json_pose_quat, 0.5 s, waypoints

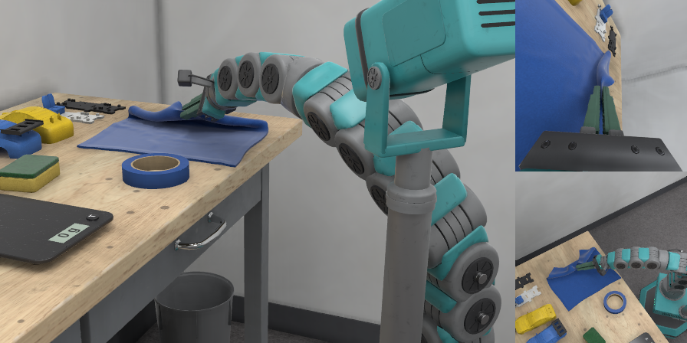R 629 214 949, 88 19 -44, 47 -43 77, 4. Camera -732 643 1325, 87 -37 -33, -39 -92 0
{"arm": {"position": [0.629, 0.214, 0.949], "rotation": [0.209, 0.692, 0.490, 0.487], "gripper": 0.004}}

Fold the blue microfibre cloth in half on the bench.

{"arm": {"rotation": [0.210, 0.692, 0.490, 0.487], "gripper": 0.000}}
